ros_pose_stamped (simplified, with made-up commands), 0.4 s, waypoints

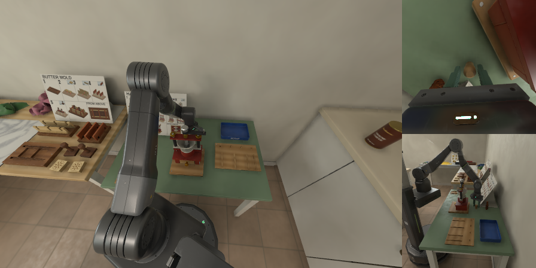R 208 -543 34, 0 0 -100, 8 100 0, 41. Base. Head -61 50. Camera -133 -71 776, 31 -56 -77, -88 -48 0
pose: {position: {x: 0.2076, y: -0.5433, z: 0.0336}, orientation: {x: 0.042, y: 0.999, z: 0.000, w: 0.002}}
gripper: {position: 0.0406}
base: {forward: 0.0000, left: 0.0000, turn_left: 0.000}
head: {pan: -1.066, tilt: 0.880}

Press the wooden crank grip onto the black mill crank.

pose: {position: {x: 0.2074, y: -0.5432, z: 0.0339}, orientation: {x: 0.042, y: 0.999, z: -0.001, w: -0.002}}
gripper: {position: 0.0006}
base: {forward: 0.0000, left: -0.0002, turn_left: 0.000}
